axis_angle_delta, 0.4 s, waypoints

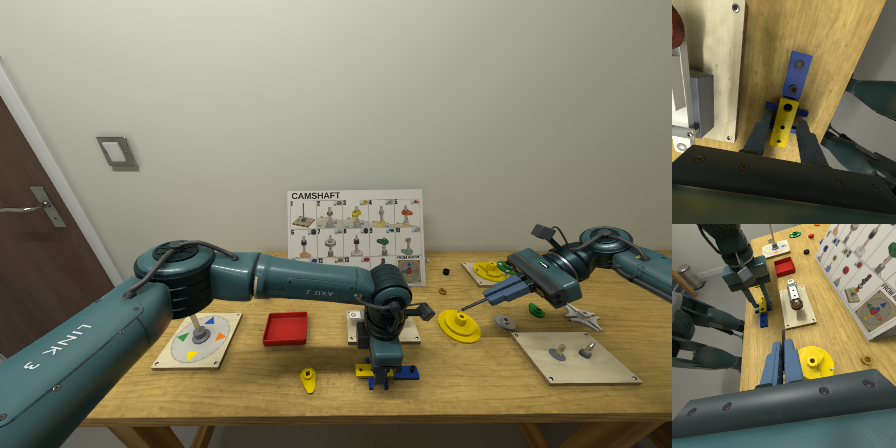R 460 -330 964, -1 82 -58, 100 0 -1, 4. L 391 -87 847, 0 0 -100, -100 0 0, 36. Base. Camera 121 -1 1312, 89 -1 -46, -1 -100 0

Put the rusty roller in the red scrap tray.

right position: 0.0 0.0 0.0; gripper: 0.0
left position: 0.5 -0.2 3.9; gripper: 4.8
base: 0.0 0.0 0.0
